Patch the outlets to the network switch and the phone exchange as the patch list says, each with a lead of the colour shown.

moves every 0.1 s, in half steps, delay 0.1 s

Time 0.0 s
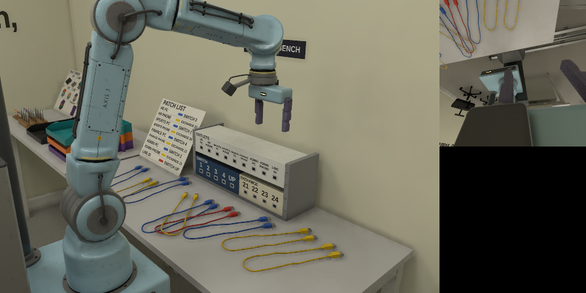C519 R529567489500600500566500425072e454504459

hold
B500504500
B500514500
B500528500
B501541500
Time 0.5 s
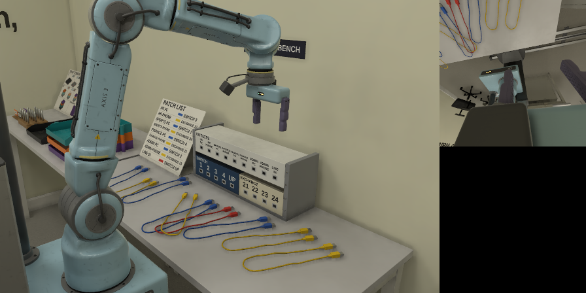C519 R525567493500600500566500425072e450504464

B501550500
B500555500
B501557500
B501557499
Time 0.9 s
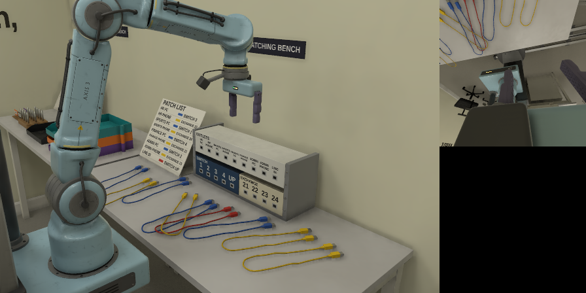C519 R510567511500600500566500425072e434504481

B500552499
B500542500
B501530500
B501517500
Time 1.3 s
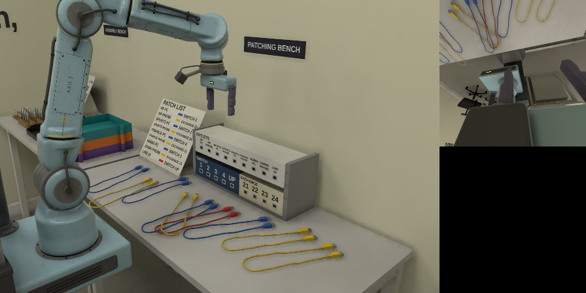C519 R497567525500600500566500425072e423504494

hold
hold
hold
hold
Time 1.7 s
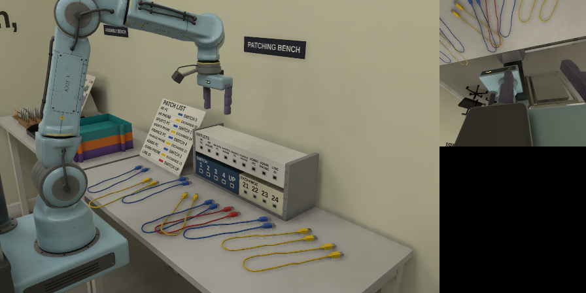C519 R496567526500600500566500425072e421504497

hold
hold
R499526516504500496460
R500556534507500491460
R497576548509500489460
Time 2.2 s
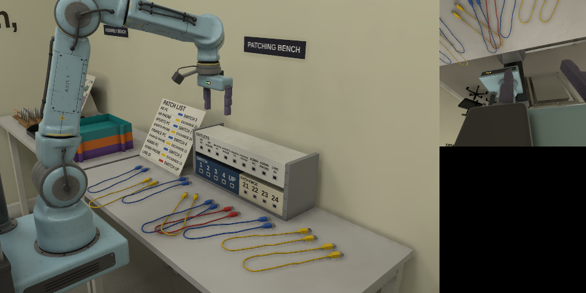C519 R496571529502600502566500425068e421504498

R494584555509500489460
R490586557511502487471
R490590557511502487500
R490590555511500487500
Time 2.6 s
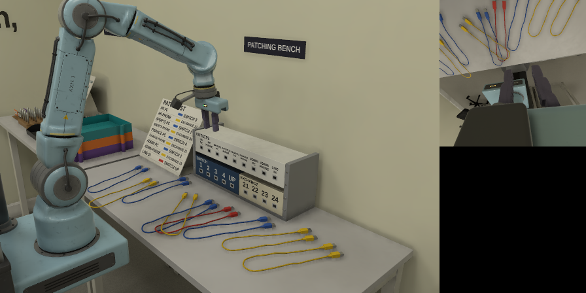C519 R495589541511599509566500425021e424505502

R492594555511500487500
R494590555511500487500
R494590559511500487500
R492592561513502487500
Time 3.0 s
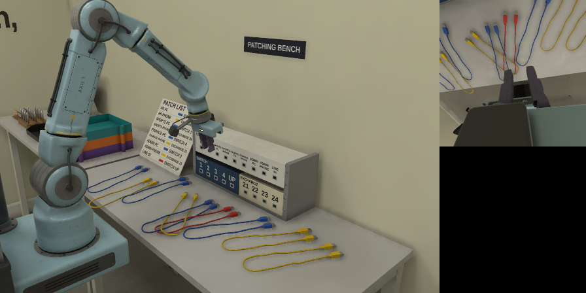C519 R493610553520597517566500425021e431509512

R490592561513502485500
R492592559511500485500
R494594561511500487500
R494592559511500487500
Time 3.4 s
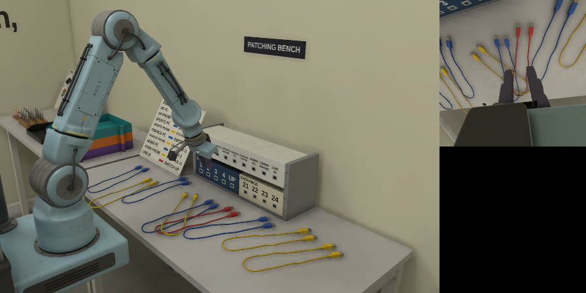C519 R491630566529592525566500425021e441518525

R494588557511500487500
R492588559513500487500
R494584557513502487500
R495570546509502489500
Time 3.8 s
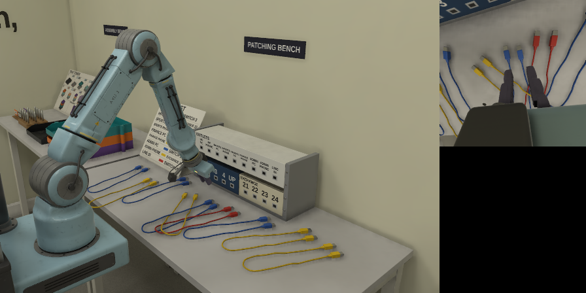C519 R490650579538586533565500424021e451532540

R495554536507500491500
R495530520
hold
hold
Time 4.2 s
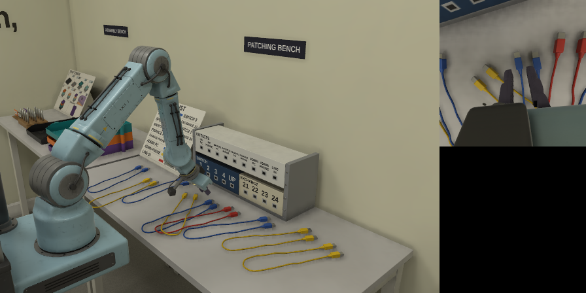C519 R489659585542583537565500424021e453539546

hold
hold
hold
R504520504500498500500
R506540506500496500500
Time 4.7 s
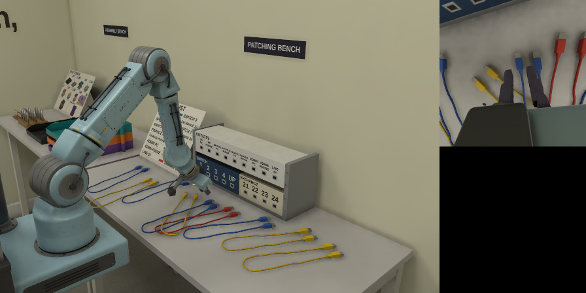C519 R490661585542583537566500425021e454540547

R508546505500496500500
R506536504500496500500
R504530504
R506524504
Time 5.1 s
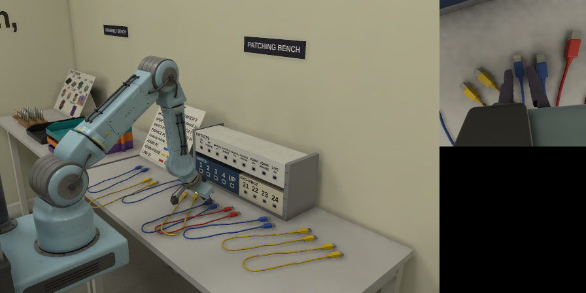C519 R491669586541583538568500426021e459548549

R504514502
hold
hold
R498500500500500500486
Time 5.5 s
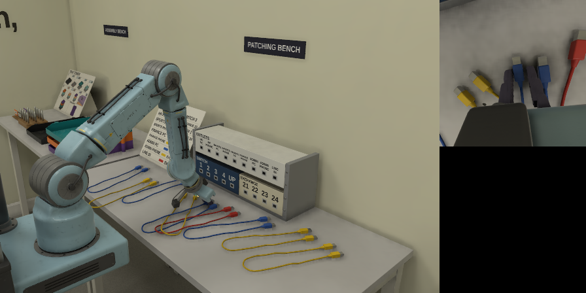C519 R492671587541583538568500426021e460550550

hold
R500500500
hold
hold
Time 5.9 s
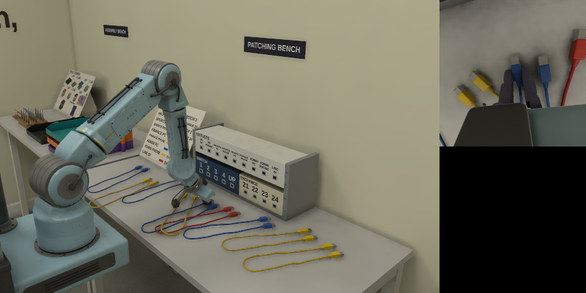C519 R492671587541583538568500426014e460550550

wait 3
R500496500
R502470498
R502442500
R495426512
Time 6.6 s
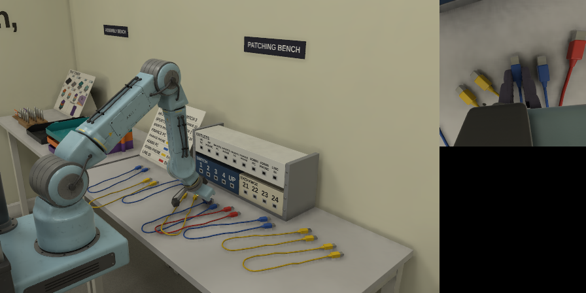C519 R492667586541583538567500426014e457544547

R484426531
R470450558
R462480581500502500500
R455496593
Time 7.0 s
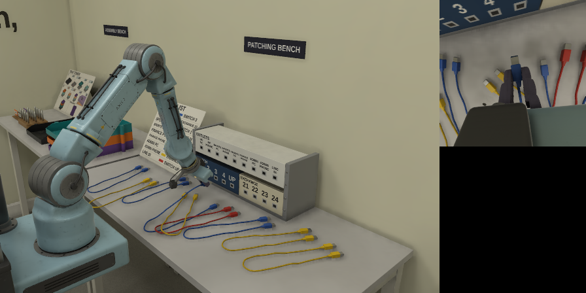C519 R487654596541583538567500426014e443538552

R455500595500502498500
R465510595
R478522590500502500500
R507534570
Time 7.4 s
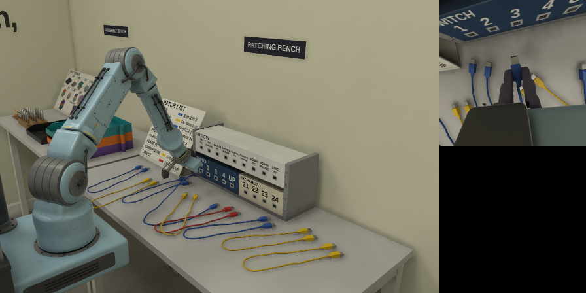C519 R479654614542583537567500425014e430543563

R526544554
R532536534
R527518520
R515506509
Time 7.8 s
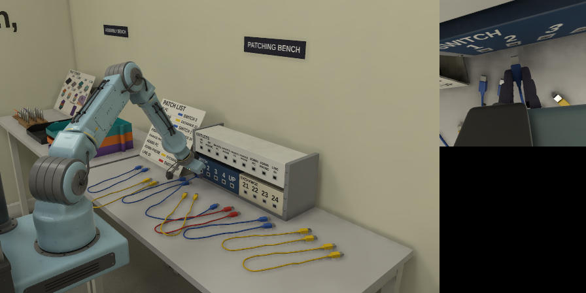C519 R483663627542583537566500425014e428556572

hold
hold
hold
hold
R502498502502502498500
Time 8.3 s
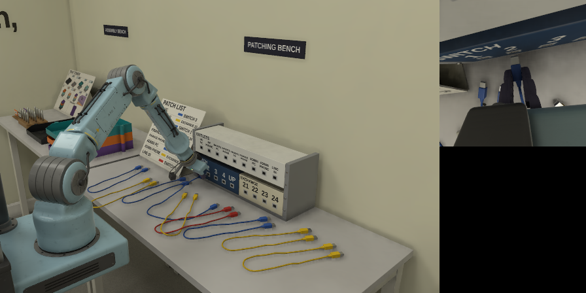C519 R485663628542583537566500425014e429557572

R504498502504502496500
R506498504
R511498507
R515498511
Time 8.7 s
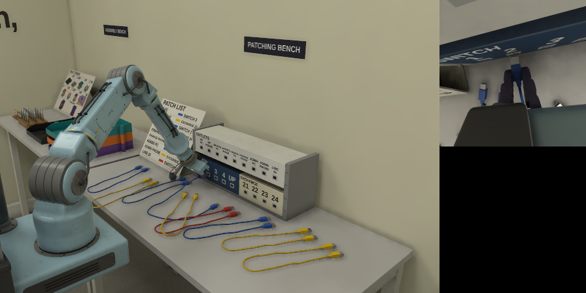C519 R486663629544581538565500424014e429557573

R515500513
R517498513
R517498513
hold
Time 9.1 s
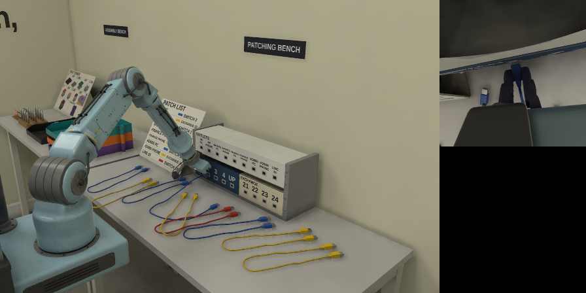C519 R488663630543582537565500424014e429559574

hold
R502498500
R498498496
R496498494
